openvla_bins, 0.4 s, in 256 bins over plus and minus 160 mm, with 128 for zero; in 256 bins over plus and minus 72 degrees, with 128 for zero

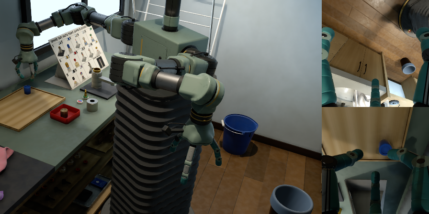R -685 -159 1864, -10 87 49, -61 -44 66, 50, tips 0 -33 146, 28 16 146, -28 17 147. L 90 163 1042, -11 86 50, -65 -44 62, 142, tips 0 82 147, 71 -41 147, -71 -41 147. Base. Camera 1786, 11 -86 -50

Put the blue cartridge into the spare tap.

115 140 145 128 133 131 89 128 128 128 128 128 128 128 128 128 128 128 128 128 128 128 255 128 128 128 128 128 128 128 128 128 128 128 128
